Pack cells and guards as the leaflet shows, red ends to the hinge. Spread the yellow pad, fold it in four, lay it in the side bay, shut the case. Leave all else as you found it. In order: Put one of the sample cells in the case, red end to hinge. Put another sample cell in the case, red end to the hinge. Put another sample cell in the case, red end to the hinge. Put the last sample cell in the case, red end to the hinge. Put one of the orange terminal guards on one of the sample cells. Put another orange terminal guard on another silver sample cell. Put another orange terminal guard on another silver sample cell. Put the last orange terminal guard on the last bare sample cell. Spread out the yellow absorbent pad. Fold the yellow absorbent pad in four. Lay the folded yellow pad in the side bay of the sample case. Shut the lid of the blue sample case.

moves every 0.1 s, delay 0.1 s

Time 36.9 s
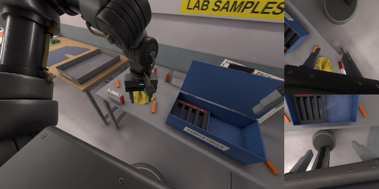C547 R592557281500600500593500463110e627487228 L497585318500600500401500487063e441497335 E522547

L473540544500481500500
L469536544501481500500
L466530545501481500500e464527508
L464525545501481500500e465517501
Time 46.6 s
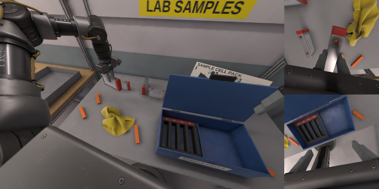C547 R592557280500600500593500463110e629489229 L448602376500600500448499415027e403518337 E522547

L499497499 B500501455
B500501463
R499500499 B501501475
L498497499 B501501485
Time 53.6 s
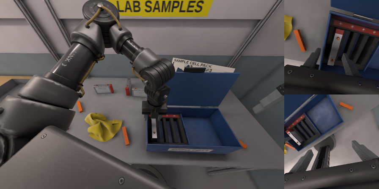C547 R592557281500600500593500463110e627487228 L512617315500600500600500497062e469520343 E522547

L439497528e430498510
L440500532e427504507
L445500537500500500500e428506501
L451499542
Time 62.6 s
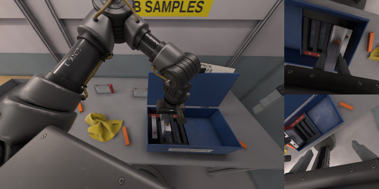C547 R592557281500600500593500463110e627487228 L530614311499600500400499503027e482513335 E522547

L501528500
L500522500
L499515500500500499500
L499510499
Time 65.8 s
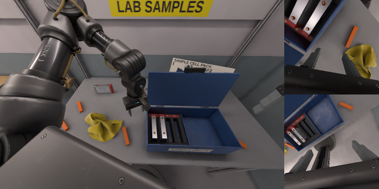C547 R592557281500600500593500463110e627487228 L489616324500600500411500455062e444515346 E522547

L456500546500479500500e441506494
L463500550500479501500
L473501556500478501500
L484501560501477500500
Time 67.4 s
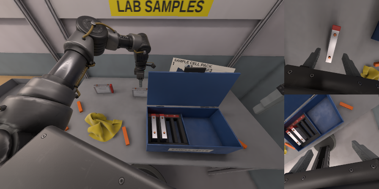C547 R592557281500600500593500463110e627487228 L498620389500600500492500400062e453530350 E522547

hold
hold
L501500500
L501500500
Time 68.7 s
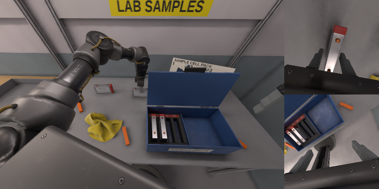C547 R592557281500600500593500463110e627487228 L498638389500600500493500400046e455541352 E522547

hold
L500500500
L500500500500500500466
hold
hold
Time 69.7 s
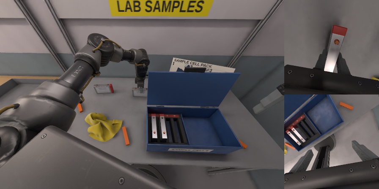C547 R592557281500600500593500463110e627487228 L498640389500600500493500400027e455544352 E522547

hold
hold
L499500500
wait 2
L499488500
L499474500
L500455501501500500500
L500441499
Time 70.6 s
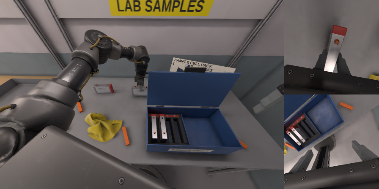C547 R592557281500600500593500463110e627487227 L497633388500600500493500400027e454540351 E522547

L498432497501499500500
L491434493500497500500
L472448487500491500500
L453465481500484500500
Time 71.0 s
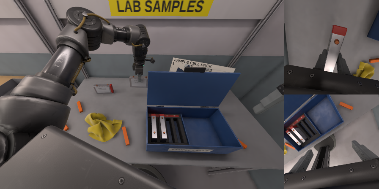C547 R592557281500600500593500463110e626487228 L494608387499600500497500400027e450524349 E522547

L444482472500480499500e434483491
L444493463500479499500e434486486
L454497450499478500500e440492484
L469497441499478500500e451497485
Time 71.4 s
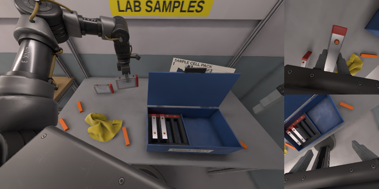C547 R592557281500600500593500463110e628487227 L472602374500600501526501403027e425517344 E522547

L488497436500478500500e468496488
L503498436500478500500e489496494
L519499439499479500500e511493500
L531499443499479500500e530490505
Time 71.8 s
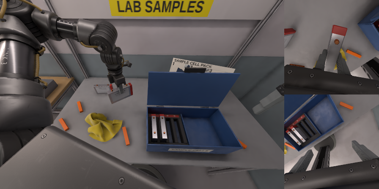C547 R592557281500600500593500463110e627487228 L468602348500600501556501417027e410516340 E522547

L542498446499479500500e549486506
L549497450499479500500e561484505
L554497456499479500500e568485501
L558497463500480500500e572489497
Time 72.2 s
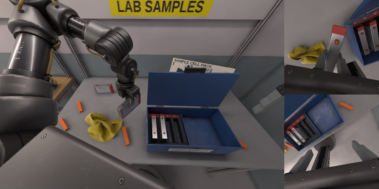C547 R592557281500600500593500463110e627487228 L486603327499600500579501439027e428510342 E522547

L561498470500480500500e572493493
L563498475500479499500e568497490
L565498482500479499500e563500486
L566498488500479499500e560504483
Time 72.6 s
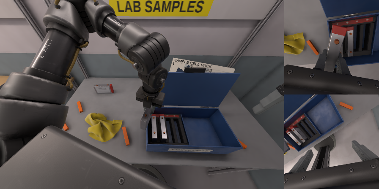C547 R592557281500600500593500463110e627487228 L512602315500600501594501466027e458507340 E522547

L565499495500480499500e554507482
L562501501500481499500e550509482
L544510503500487499500e537513488
L523517502500493499500e522516496
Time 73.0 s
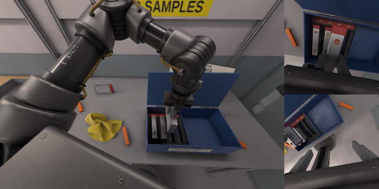C547 R592557281500600500593500463110e627487228 L539604314500600500600500494027e482511333 E522547

L508512501e509511500
Le502503500
hold
hold
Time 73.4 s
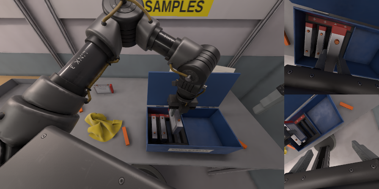C547 R592557281500600500593500463110e627487228 L543608314500600500600500498027e488515332 E522547

hold
L500498500
L500503498
L500511494
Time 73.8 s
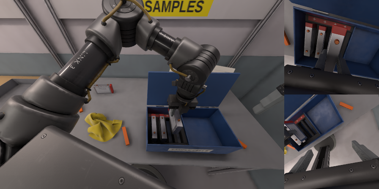C547 R592557281500600500593500463110e627487228 L542609315500600500600500498027e488515332 E522547

L500520491
L500529490
L500530492
L499526496e508518502
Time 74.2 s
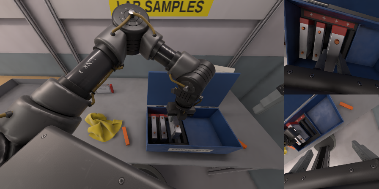C547 R592557281500600500593500463110e627487228 L543620311500600500600500497027e491522333 E522547

L499519499499500500500e506514501
L499512499e503509501
L500508499e503507500
L500507500e503505499
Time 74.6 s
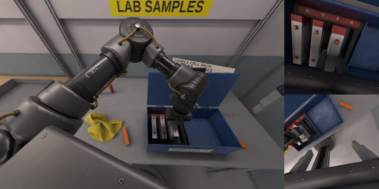C547 R592557281500600500593500463110e627487228 L543628310500600499600500497027e494529334 E522547

L500504500
hold
hold
hold
hold
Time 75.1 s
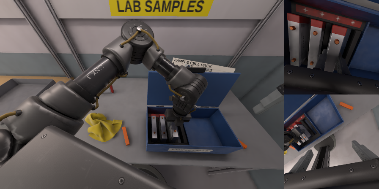C547 R592557281500600500593500463110e627487228 L543630311500600499600500497027e495530334 E522547

hold
L500497498
hold
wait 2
L500507499
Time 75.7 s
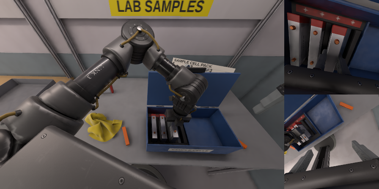C547 R592557281500600500593500463110e627487228 L543630310500600500600500497027e495530334 E522547

L499516499
L499516499
L499512499500500500514
L499507499500500500506
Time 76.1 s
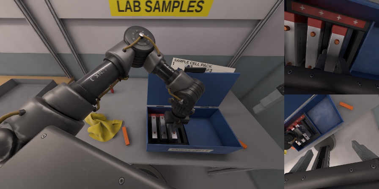C547 R592557281500600500593500463110e627487228 L543636310500600500600500497027e496535334 E522547

L499502499
hold
hold
hold
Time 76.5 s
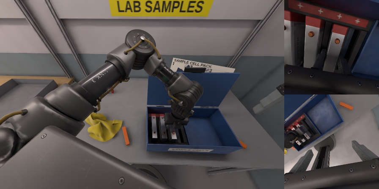C547 R592557281500600500593500463110e627487228 L543638310500600500600500497033e496536335 E522547

L499498500
L499489499
L500478499
L500465500
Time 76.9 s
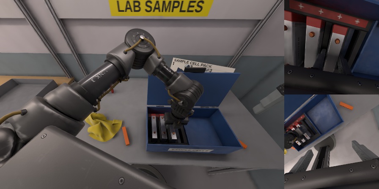C547 R592557281500600500593500463110e627487228 L542636310500600500600500497033e496535335 E522547

L499456500e490467496
L499460500e491468494
L500469500
L500484500
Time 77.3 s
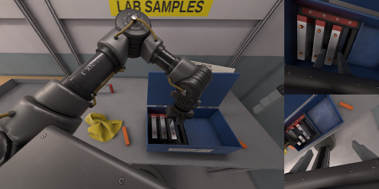C547 R592557281500600500593500463110e627487228 L542620310500600500600500497033e492523333 E522547

hold
L500500500
hold
hold
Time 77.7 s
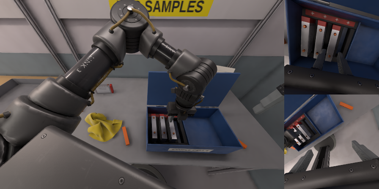C547 R592557281500600500593500463110e627487228 L542616310500600500600500497033e491520332 E522547

R500496500e500496500 L500496500e501496500
R500490500e500489500 L500490500e501490500
R499483500e500482500 L500483500e500483500
R499477499e499479500 L499478500e500478500
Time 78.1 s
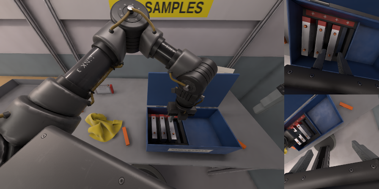C547 R592557281500600500593500463110e627487228 L543616310500600500600500497033e491520332 E522547

R499472499e498476499 L499472500e498474499
R500474500e499477499 L500474500e499476500
R500477500e499478500 L500477500e500478500
R500480500e500479500 L500480500e500480500
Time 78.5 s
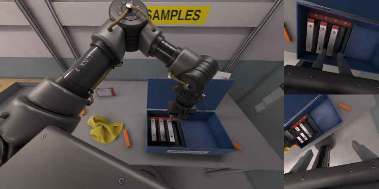C547 R592555281500600500593500463110e626486228 L543614310500600500600500497033e491519332 E522547

R500480501e500479500 L500479500e500479500
R500480500e501480501 L500480500e501480500
R500478500e500479500 L500479500e500479500
R500479500e500479500 L500480499e500480500
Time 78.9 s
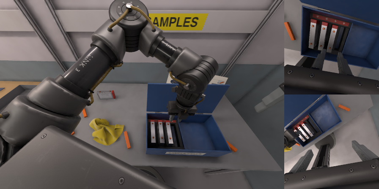C547 R592556281500600500593500463110e626486228 L542614310500600500600500497033e491519332 E522547

R500479500e500479500 L500479499e500479500
R500482500e501481501 L499481500e501481500
R500486500e503482502 L500486500e502484501
R500493500 L500493500
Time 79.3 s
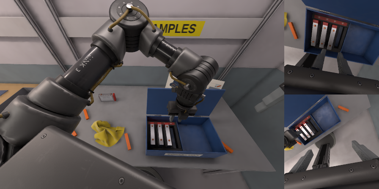C547 R592556281500600500593500463110e626486228 L543615310500600500600500497033e491519332 E522547

R500498500
hold
hold
hold
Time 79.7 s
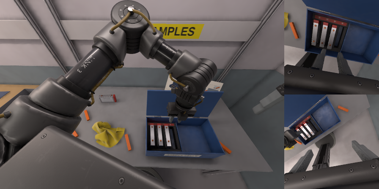C547 R592557281500600500593500463110e627487228 L542616310500600500600500497033e491520332 E522547

L490506496500497500529
L479515492500493500500
L466524489500489500500
L456531489500485500500
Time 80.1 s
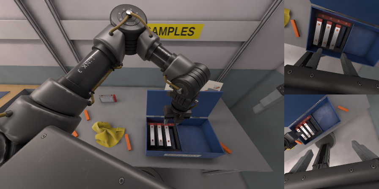C547 R592557281500600500593500463110e627487228 L537621308500600500600500504060e489522334 E522547

L449531494500483500500
L445530500500482500500e473522521
L443527508500483500500e465520521
L443524516499483501500e456519521
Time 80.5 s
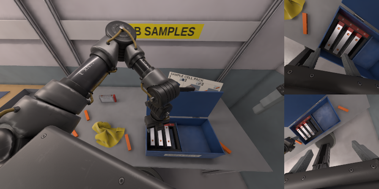C547 R592557281500600500593500463110e627487228 L515634306501600500596499529062e481532343 E522547

L445519523499483501500
L447514529500483500500
L449511534500483500500
L450509538500483500500
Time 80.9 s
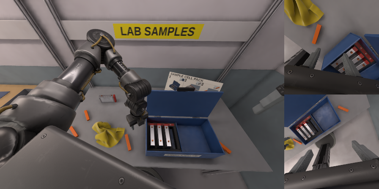C547 R592557281500600500593500463110e627487228 L491642317500600500585500553062e457540351 E522547

L452508540500484501500e429504500
L453508542500484501500
L456506543501483500500e433512489
L457505544501483500500
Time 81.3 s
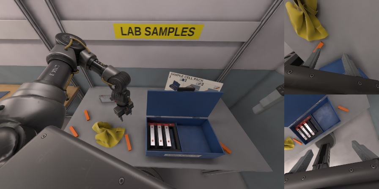C547 R592557281500600500593500463110e627487228 L470646335500600499569500572062e426543352 E522547

L457504546500483501500
L457503547500483501500
L458502548501484500500e463509484
L459501549501483500500e470511486
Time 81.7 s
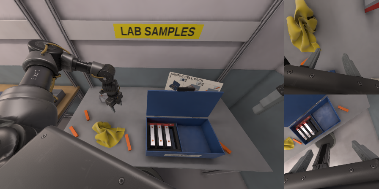C547 R592557281500600500593500463110e627487228 L452647354500600499549501587062e403546345 E522547

L461500547501483500500e481505490
L462500547501483501500
L462499549501483501500
L463500549500484500500
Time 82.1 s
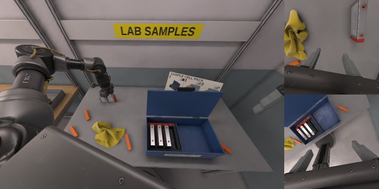C547 R592557281500600500593500463110e627487228 L434647375500600500525500597062e394549341 E522547

L466500550500484500500
L469502548501484501500
R500500500 L476507538501488501500
L487511525501493500500
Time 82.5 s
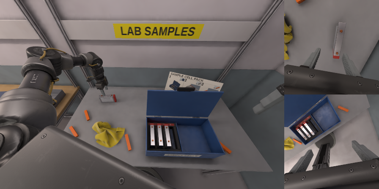C547 R592557281500600500593500463110e627487228 L419648395500600499502501600062e398552343 E522547

L495508512501497500500
hold
L501500500
hold
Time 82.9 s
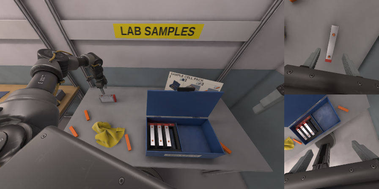C547 R592557281500600500593500463110e627487228 L416651400500600500497500600062e403555346 E522547

hold
hold
L501500501
L501501501
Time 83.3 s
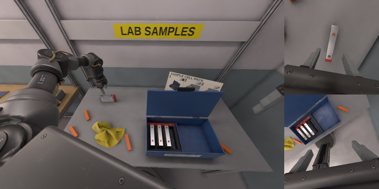C547 R592557281500600500593500463110e627487228 L417651400500600500498500600062e403555346 E522547

hold
hold
hold
L500508499500499500500
L499517499500498500484
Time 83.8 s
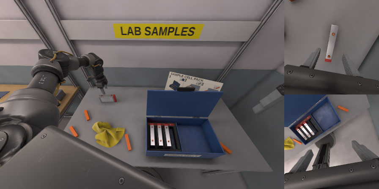C547 R592557281500600500593500463110e627487228 L417651400500600500498500600062e404555346 E522547

L499526499500497500500
L500531499500497500500e508517501
L500532499
L500529500
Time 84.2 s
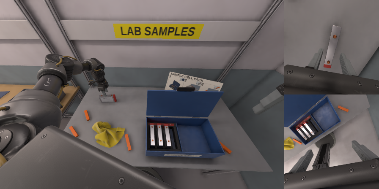C547 R592557281500600500593500463110e627487228 L417662400500600500494500600046e406562347 E522547

L501522500
L500515500
L500508500
hold
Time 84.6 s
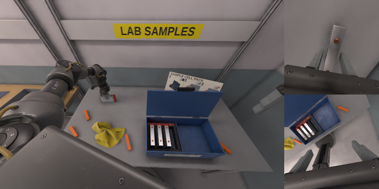C547 R592557281500600500593500463110e627487228 L417672400500600500494500600046e410569347 E522547

hold
L499500500501499500466
hold
L500500500500500500500
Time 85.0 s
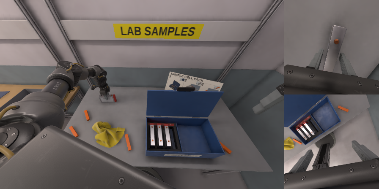C547 R592557281500600500593500463110e627487228 L417672400500600500493500600042e410569347 E522547

hold
hold
hold
L501488500
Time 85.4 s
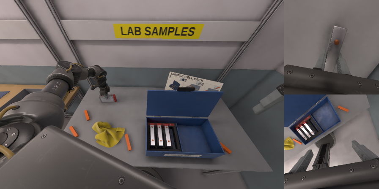C547 R592557281500600500593500463110e627487228 L417672400500600500493500600027e410569347 E522547

L500475499
L500459500
L500444499
L503435498500502500500e486458496
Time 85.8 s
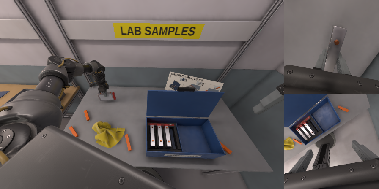C547 R592557281500600500593500463110e627487227 L417661399500600500493500600027e406563346 E522547

L506435493500506500500e485457493
L514447480500518500500
L521461467500530500500
L526478459500538499500
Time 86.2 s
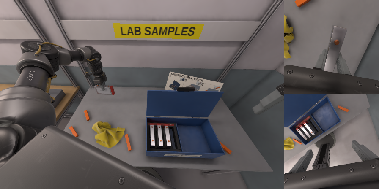C547 R592557281500600500593500463110e627487228 L421638394499600500512500599027e398546343 E522547

L529491456499541499500
L532497455499542500500
L534497456499542500500e499491498
L534496456499543500500e504491501
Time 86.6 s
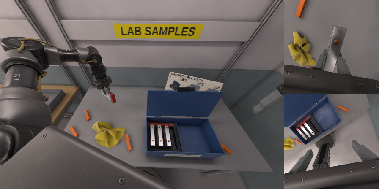C547 R592557281500600500593500463110e627487228 L433635376500600500567500575027e392542339 E522547

L534495457499543500500e509492504
L534496457499542499500e513494506
L536498457499542499500e519494509
L537498459500543500500e525493512
